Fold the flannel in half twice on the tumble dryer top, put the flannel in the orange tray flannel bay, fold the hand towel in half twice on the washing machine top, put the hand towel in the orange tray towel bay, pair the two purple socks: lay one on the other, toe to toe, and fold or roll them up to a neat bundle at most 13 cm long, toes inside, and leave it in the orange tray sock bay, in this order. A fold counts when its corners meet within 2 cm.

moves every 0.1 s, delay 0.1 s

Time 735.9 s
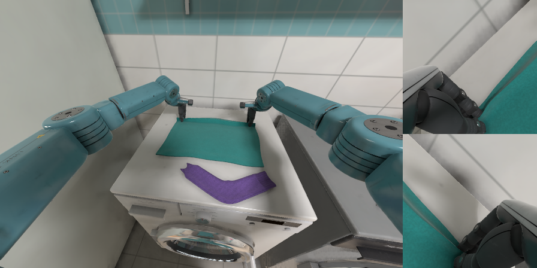C540 R558595385501600500516500599002t515534625i521550626m504552626e572542291 L475595396500600501487501401002t515465626i521449626m504447626e432547310 E509540

Rt505538482m501487493 Lt505461481i497525488
hold
Rt504538482
Ri496477488
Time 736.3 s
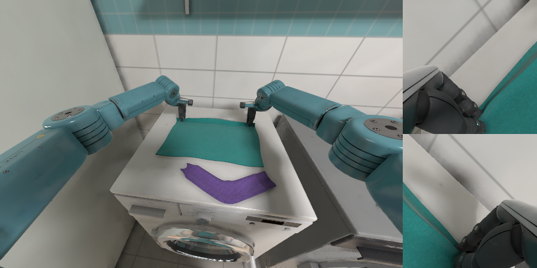C540 R558595385501600500516500599001t515534625i522549625m505552626e572542291 L475595396500600501487501401000t515464626i521450626m501448625e432547310 E509540

Rt504538482 Lm504512494
Lt505461481
hold
Lm501513493
hold
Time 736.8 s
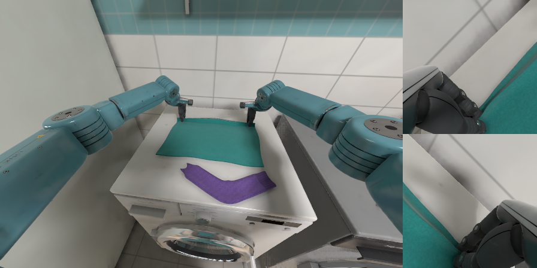C540 R558595385501600500516500599001t515534625i522549625m505552626e572542291 L475595396500600501487501401000t516464626i521450626m506448626e432547310 E509540

hold
hold
R500502500 L500503500
R500499500 L499500500
R501495500 L499496499499500500500
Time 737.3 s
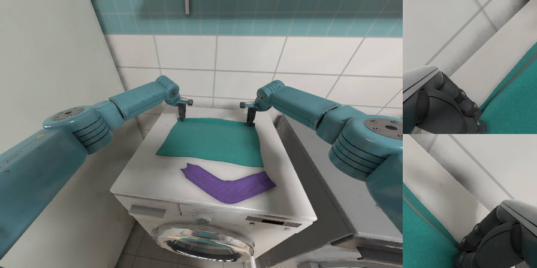C540 R558595385501600500516500599001t515534625i522549625m505552626e573542291 L475594395500600500487500401000t516465626i521450626m508448626e432547310 E509540

R500490498500500501500 L498491497
R500485496 L498487496
R500483494 L499485496
R499484492501501500500 L498485494
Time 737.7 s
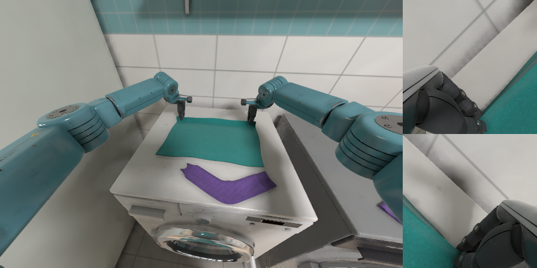C540 R558590384500600500516500599001t515534625i522549625m505552626e576538290 L474590394500600500487500401001t516465626i521450626m508448626e429545310 E509540

R498485490502501500500 L498486492502500500500
R498485489502500500500 L497487490503500500500
R498486489502500500500 L497488489502500499500
R498487487502500500500 L497489489502500499500
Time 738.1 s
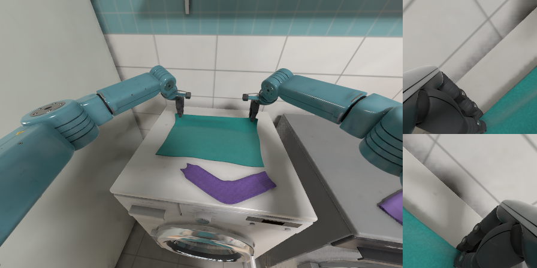C540 R557583380500600503517497599001t515534625i522549625m505552626e584534287 L473584391500600503487503401001t516465626i521450626m508448626e423543309 E509540

R498488485502500499500 L498490488502500500500
R497488485503500499500 L498490487503500500500
R497489485503500500500 L498490487503500499500
R497490485503499500500 L497491486503500499500
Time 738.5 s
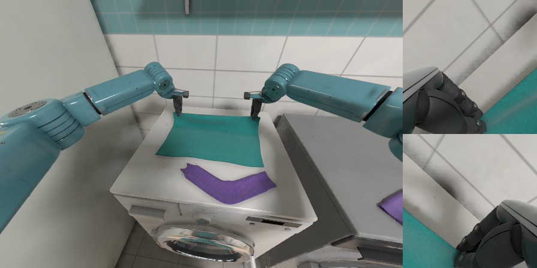C540 R556578374501600507517493598001t515534625i522549625m505552626e591530284 L472580385501600507488507401001t516465626i521450626m508448626e416542307 E509540

R497491485503499499500e514490491 L497491485503500500500
R497494484503500499500 L497493485503500500500e483497495
R497496484503500500500 L496496485504500500500
R497497483504500500500 L496498484504500499500
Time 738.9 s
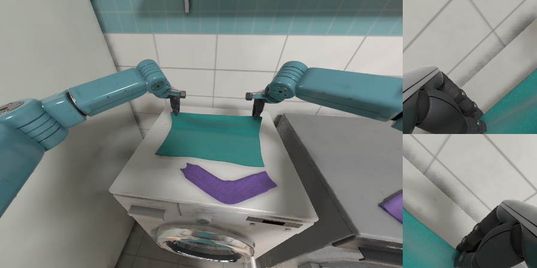C540 R555573367502599512516487598001t515534625i522549625m505552626e597526279 L471575379501599512488512401000t516465626i521450626m508448626e408540304 E509540

R497499482504500499500 L496500483504500499500
R497500482504500499500 L496500483504500500500
R496500482504500499500 L497500483504500500500
R496500481504500499500 L497500483504500500500
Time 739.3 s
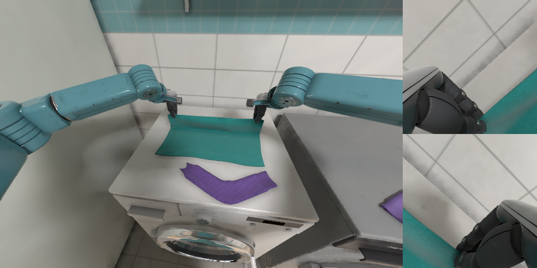C540 R553573359503598519516481597001t515535625i522549625m505552626e602526276 L469574372502598519488519403000t516464626i521450626m508448626e402541301 E509540

R496501481504500499500e509497492 L496501483504500499500
R497503481504500500500 L496503483504500499500
R497505482504500500500 L496504484504500500500
R497508483503500499500 L496506484503500500500
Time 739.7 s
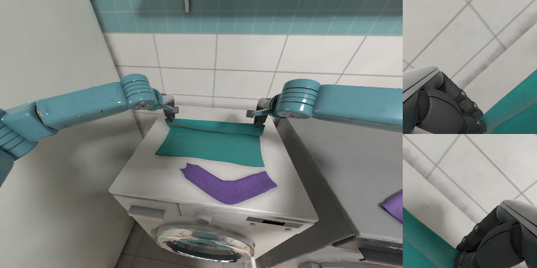C540 R552573352504597526516474595001t515535625i522549625m505552626e606526273 L468575365503597525488525404000t516464626i521450626m508448626e397543297 E509540

R497509484503500499500 L496508485503500500500
R497510485504500499500 L497510486504500500500
R498511485504500499500 L497511487504500499500
R498512486504500499500 L497512487504500499500
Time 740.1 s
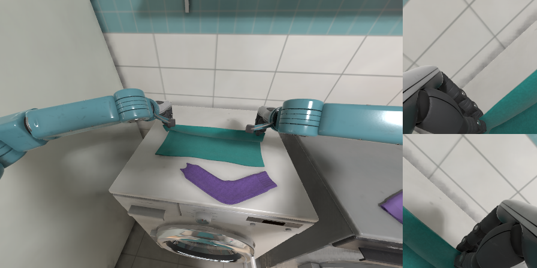C540 R550577345505595531516468594001t515535625i522549625m505552626e608529271 L466579359503595531488531406000t516464626i521450626m508448626e392546294 E509540

R497513487505500499500 L497512488505500500500e492505493
R498513488504500499500 L498511490505500500500
R499512490503500500500 L498510492504500500500
R499510494503500500500 L498508494503500500500
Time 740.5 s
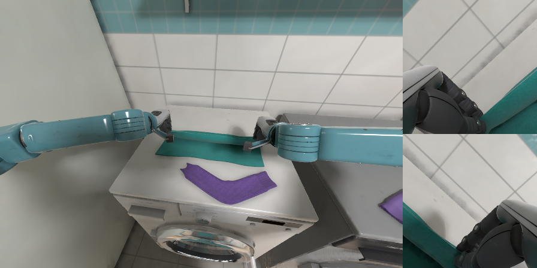C540 R549582340506593537515463591001t515535625i522549625m505552626e609533271 L466583354504593537489537408000t516464626i521450626m508448626e390549292 E509540

R499508496503500499500e499503501 L499506497
R499504498 L500503499501500499500
hold
hold
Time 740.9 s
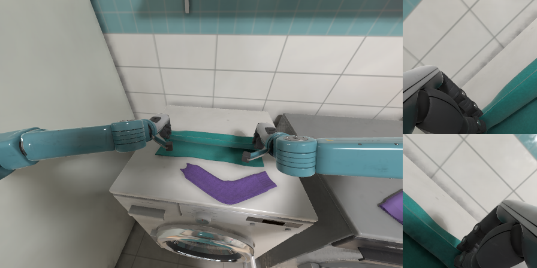C540 R549585339507591540515459590001t515535625i522549625m505552626e609534272 L465586353505592540489540409000t516464626i521450626m508448626e389550291 E509540

hold
hold
R499500500 L498500499
R498500499 L496500499500500501500
R496502498 L495501497
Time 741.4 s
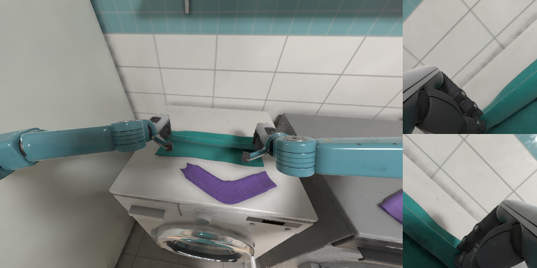C540 R549585339507591540515460590001t515535625i522549625m505552626e609534272 L465586353505592540489540409000t516464626i521450626m508448626e389550291 E509540

R494503497500499500500 L494502496
R495505496 L495503496
R497506496 L496504496
R498507497 L498506496
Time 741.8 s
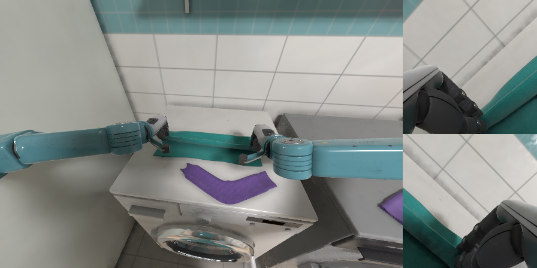C540 R547587338506591540514460590001t515535625i522549625m505552626e608536273 L463586352504592540489540409000t516464626i521450626m508448626e387550289 E509540

R499507498 L499508496
R499508497 L499508497
R499508497 L499508498
R500506498 L499506498
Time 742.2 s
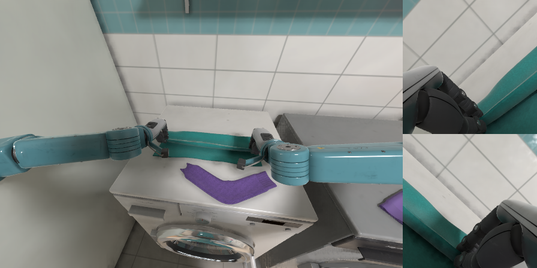C540 R546590336506591540514460590001t515535625i522549625m505552626e607538273 L462589350504592540489540409000t516464626i521450626m508448626e386552288 E509540

R501504500 L499504499
R501502500
hold
L500501500
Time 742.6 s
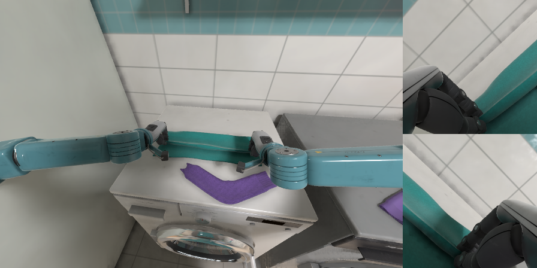C540 R546591336506591540514460590001t515535625i522549625m505552626e608538273 L462591350504592540489540409000t516464626i521450626m508448626e386552288 E509540

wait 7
R500497500 L500497500501500500500m497512493
R500494500t503525490i498489495m499496496 L500494499t502474489i499512495m497505496
Rt501500498i500510501m499511499 L500495499501501500500t500500497i500491500m496487500
Rt500482499i500526500m499523499 L500498500t499518499i500475500m499474501
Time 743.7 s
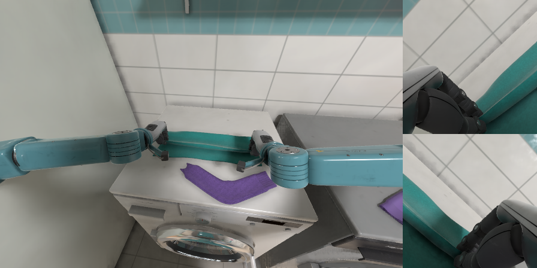C540 R546590336506591540514460590001t515535625i521551626m504553626e608538273 L462590349505591541488541409001t516464626i521448626m506447626e386552288 E509540

Rt500478500i500525500 Lt499522499i499474499m498477500
Rt500479500i499520499m500517500 Lt499521500i499478499m499484499
Rt500492500i499509499 Lt500509500i500491499m499495499
Rm500503500 Lt500502500i500498500
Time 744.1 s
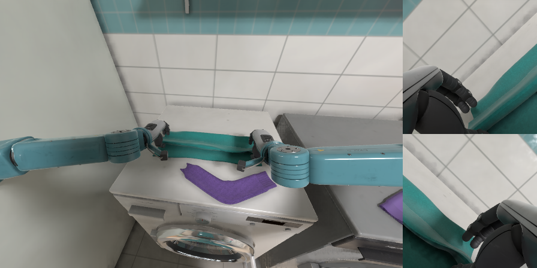C540 R546590336506591540514460590046t515515624i521576626m504576625e608538273 L462589350505591541488541410047t515484624i521422625m504423625e386552288 E509540

Rt500501500i500501500
Lt500499500i500501500
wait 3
R499496500498500501500t500496500i500504500m500505500 L501497501497500500500t500504500i500495500m500496500
R498492501495500501500t500492500i500507500m500508500e498488501 L503492502494500500500t500508500i500492500m500492500
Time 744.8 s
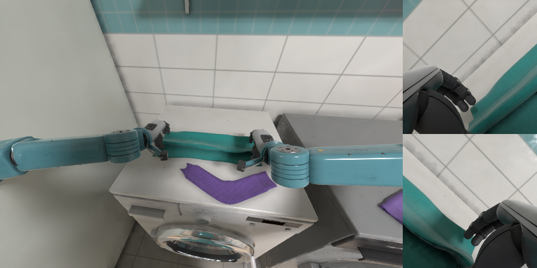C540 R546590336506592540514460590047t515516624i521578625m504578625e608537273 L462589349505591540488541409047t515484624i521422625m504422625e386552288 E509540

R495487503490500501500t500493500 L507488503490500501500t500507500m500493500
R491486505486500502500 L511487504486501502500e515484515
R489490505484500503500 L514492505484501502500
R488496505483500503500 L516497505483501502500
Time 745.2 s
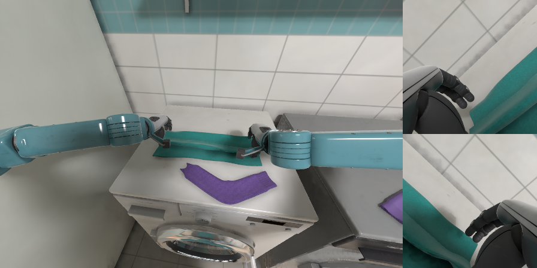C540 R543585337504597525515475596061t515509624i521585625m504585625e605530275 L466585350503597525487525404062t515491624i521415625m504415625e392546294 E509540

R486503507484500503500 L518503506483501502500
R486506509484500503500 L519506506484501502500
R486509509485500502500 L519508505486501502500
R486510509488500502500 L519509505488501502500
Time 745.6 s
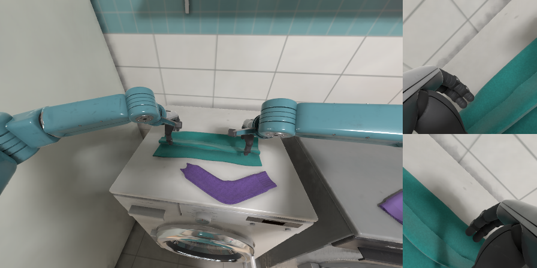C540 R537586339500600500516500599062t515508624i521585625m504586625e597530280 L473587352500600500485500401062t515491624i521414625m504415625e402545301 E509540

R489509507491500502500 L515508504491500502500
R493506505494500501500 L510506503494500501500
R497503502 L505503501497500500500
hold
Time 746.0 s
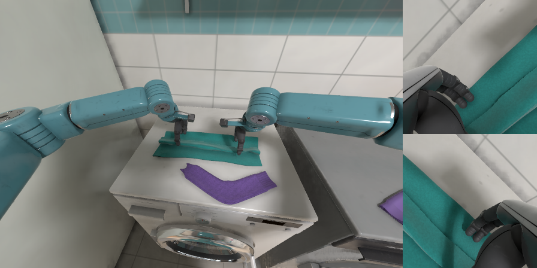C540 R533590341498599488516512598062t515508624i521585625m504586625e592531283 L479590353498599488484488402062t515491624i521414625m504415625e409545304 E509540

hold
hold
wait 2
L499501500
L499502500
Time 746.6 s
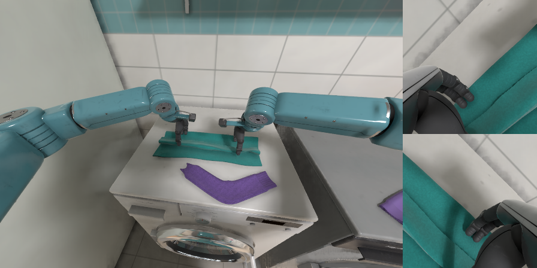C540 R533590341498599488516512598062t515508624i521585625m504586625e592531283 L479590353498599488484488402062t515491624i521414625m504415625e409545304 E509540

R500501501
R500502500 L499502499
R500503500 L499502499
R500502500 L500502500
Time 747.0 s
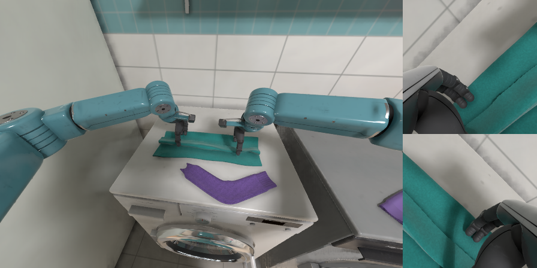C540 R533590341498599488516512598062t515508624i521585625m504586625e592532283 L479591352498599488484488402062t515491624i521414625m504415625e408546304 E509540

R500502500 L500502500
R499502500 L499503499
R499502500 Le498497500
R500502500e499498500 L499502500
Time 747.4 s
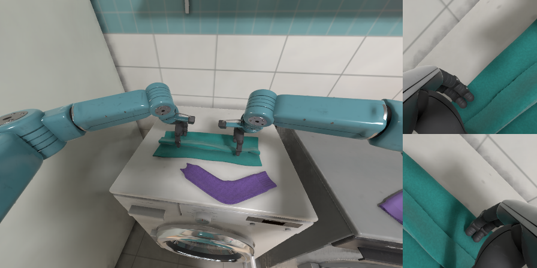C540 R533591341498599488516512598062t515508624i521585625m504586625e592532283 L478591352499599488484488402062t515491624i521414625m504415625e408545304 E509540

R500502500 L499502500
R500501500 L499502499
R500503500499500500500 L499503499
hold
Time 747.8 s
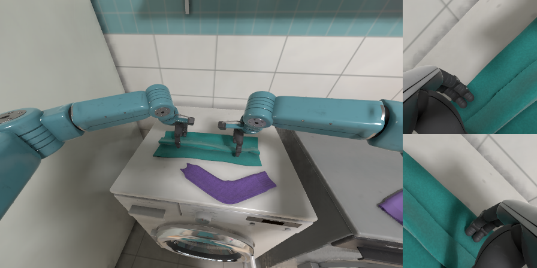C540 R533592341498599488516512598062t515508624i521585625m504586625e592532283 L478593352499599488484488402062t515491624i521414625m504414625e408545304 E509540

R500499500500500500500 L500500500
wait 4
Li501501501
L500500500
R500500499 L500499499500501500500
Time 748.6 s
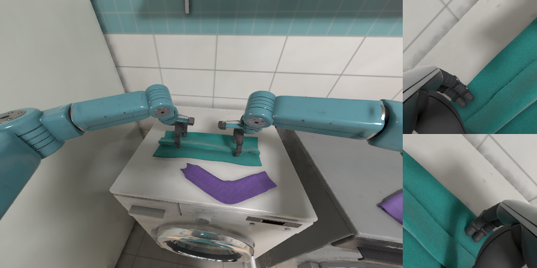C540 R533592341498599488516512598062t515508624i521585625m504586625e592532283 L478592352499599488484488402062t515492624i521414626m504414625e408545304 E509540

R501500498 L500499498
R501499496 L500499497
R500499495 L500499495500500501500
R500500493 L499499494i499500499
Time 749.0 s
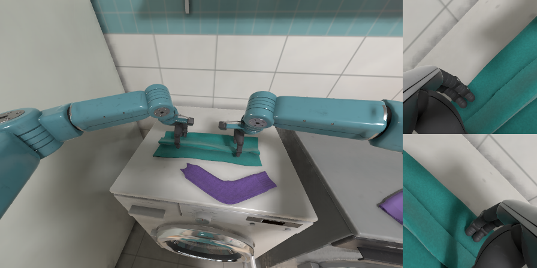C540 R533592340498599488516512598062t515508624i521585625m504586625e593532283 L478592351498599488483488402062t515492624i522415626m504414625e407545303 E509540

R500500492 L498500493
R499500492 L498500493
R498500493 L498500493
R498500493 L498500492
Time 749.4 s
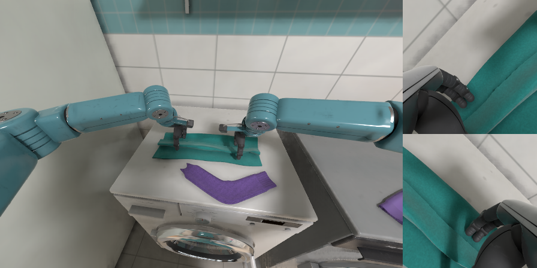C540 R533592337498599488516512598062t515508624i521585625m504586625e594532282 L477592348498599488484488402062t515492624i521415625m504414625e406545303 E509540

R498500493 L499500492
R498500492 L499500492
R498500492 L499500492
R498499492 L499500492
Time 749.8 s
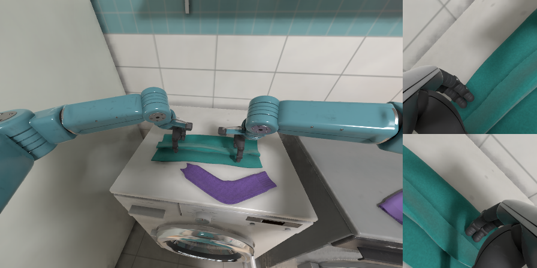C540 R532592334498599488516512598062t515508624i521585625m504586625e595532282 L477592345498599488484488402062t515492624i521415625m504414625e404545302 E509540

R498500493 L499500492
R499500493 L499500492
R499500492 L498500492
R499500492 L498500492
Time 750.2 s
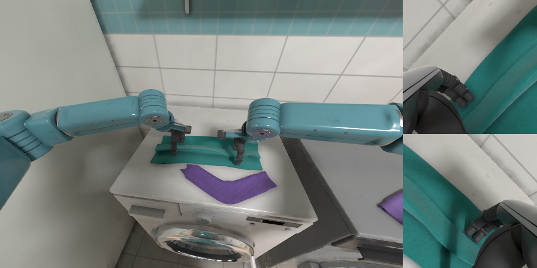C540 R532592331498599488516512598062t515508624i521585625m504586625e595531281 L476592342498599488484488402062t515492624i521415625m504414625e403545301 E509540

R498500492 L498500493
R498500494 L499500494
R498500495 L499500494
R499500496 L499500495
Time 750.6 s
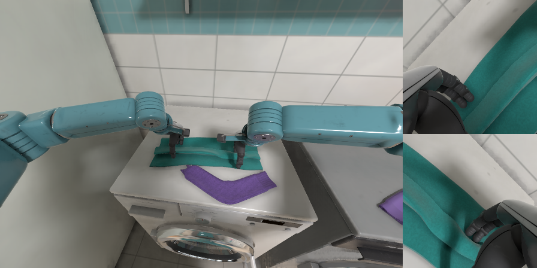C540 R531592328498599488516512598062t515508624i521585625m504586625e596531281 L476592339498599488484488402062t515492624i521415625m504414625e402546300 E509540

R499500497
L500500499
hold
hold
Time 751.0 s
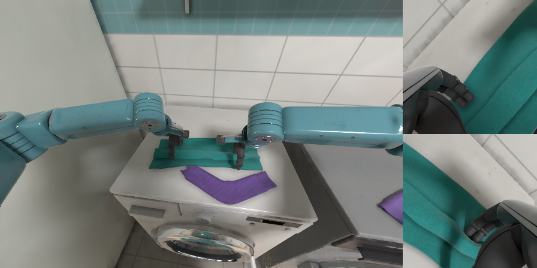C540 R531592327498599488516512598062t515508624i521585625m504586625e596531281 L475592337498599488484488402062t515492624i521415625m504414625e401546300 E509540

hold
R501499501t500497500i500504500m500503500 L500499500t500504500i500496500m500497500
R501498501500500501500t500491500i500509500m500508500 L500498500500500499500t500509500i500491500m500491500
R501497502501500502500t500486500i500514500m500514500 L499496499500499498500t500514500i500486500m500486500
R500496502501499503500t500484499i500516499m500517500 L499495497500498497500t500517499i500487500m500483500
R500496501501499504500t500487499i500512499m500513500e505497496 L500496495500498496500i500491500m500487500
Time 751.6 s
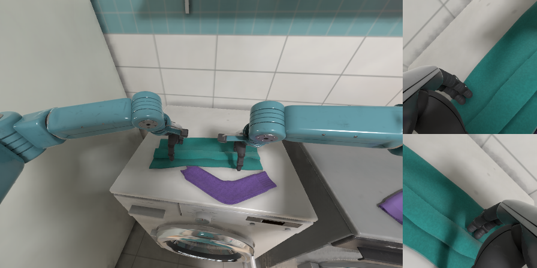C540 R531590327496599489515512598089t515495624i521600625m504599626e597531280 L475590337500599488485488402090t515505624i521401625m504401626e400545300 E509540

R500497500502500504500 L501497493500499495500i500494499
R499499499503500504500 L501498492501499494500i500496499
R498501498502500505500 L502499492501499495500
R498500498502500505500 L503500492500499496500
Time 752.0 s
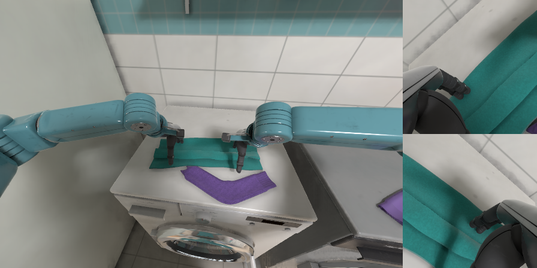C540 R530590327489599492514510599096t515488623i521604625m504606626e600532279 L476590334508599489486491401096t515512623i521395625m504394626e397546298 E509540

R498500497502500504500 L504501492500500496500
R498501497501501503500 L504501492501500496500
R497501497501501503500 L503501493501500497500
R497501497501500503500 L503501494500499497500
